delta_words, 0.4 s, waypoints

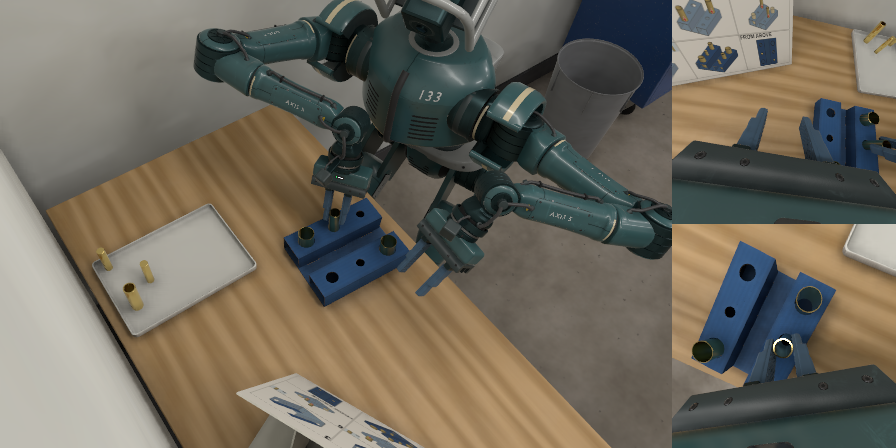R 40 1016 737, -11 94 -33, -95 0 31, 23. L 177 926 539, -57 74 -36, -53 0 85, 46. Base. Camera 1099, 3 82 58, 100 -4 0

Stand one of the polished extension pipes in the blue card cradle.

R down 11 close 8 L right 0 tipaway 0 B500500500
